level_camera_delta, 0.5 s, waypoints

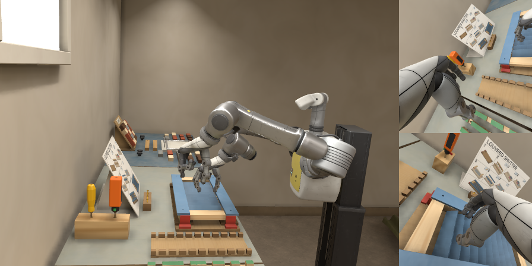R 64 501 1391, 0 100 0, -100 0 8, 49, tips 13 17 134, 25 83 135, 7 83 136, -11 44 71. L 1 341 1052, 1 100 0, 82 -1 -57, 44, tips 12 -9 132, 16 -93 134, 7 -47 80, -11 -43 71. Base. Camera 1475, 1 18 98, 100 -6 0

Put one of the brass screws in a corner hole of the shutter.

R340521529500486500470t502517500i500484500m500486500r500500499 L500500500500500500501t500500500i500500499m500500500r500500499 B500500500
